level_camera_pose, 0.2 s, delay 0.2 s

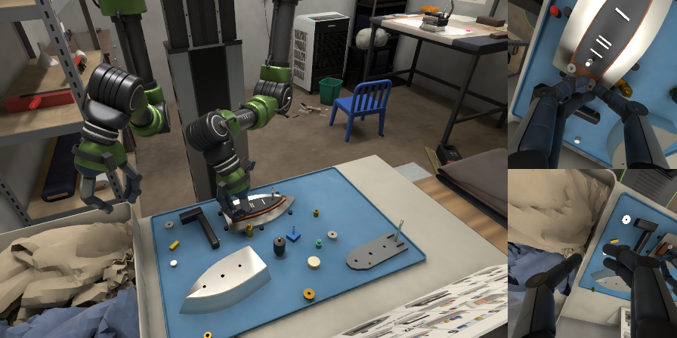R -305 427 485, 0 100 0, 66 0 75, 29, tips 0 -24 145, 12 23 147, -12 23 147. L -75 564 582, -6 99 11, 77 12 -63, 0, tips 0 9 144, 12 -13 147, -12 -2 144. Base. Camera 1419, -2 59 81, 100 4 0
R424607371500600500566500575029t500500500i500500500m500500500 L481641396494599511577512437000t500500500i500500500m500500500 B500500500

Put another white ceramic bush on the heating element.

R424607371500600500566500575030i500500499m500500499 L481642396t500493497i500511495m500501499
